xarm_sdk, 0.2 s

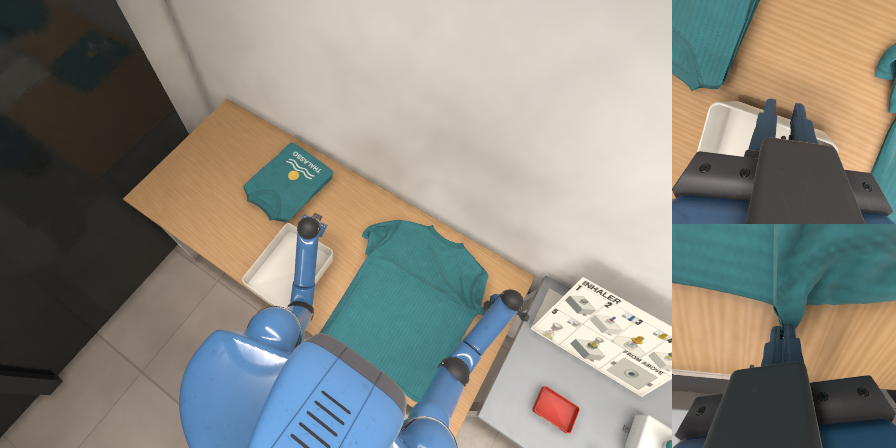R 650 -297 833, 0 1 -100, 94 35 1, 3. L 523 442 972, 41 22 -88, 18 -97 -16, 20. Base. Camera 42 -5 2388, 34 25 -91, 58 -81 0
right.set_servo_cartesian([650.4, -296.7, 832.9, 179.7, -0.2, 110.3])
right.set_gripper_position(23)
left.set_servo_cartesian([522.9, 441.6, 971.8, -169.8, -26.3, 6.2])
left.set_gripper_position(177)
base.move(0.0, 0.0, 0.0)

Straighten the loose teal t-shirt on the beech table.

right.set_servo_cartesian([642.7, -292.7, 832.5, 179.7, -0.2, 107.3])
right.set_gripper_position(4)
base.move(0.1, 0.1, 0.0)
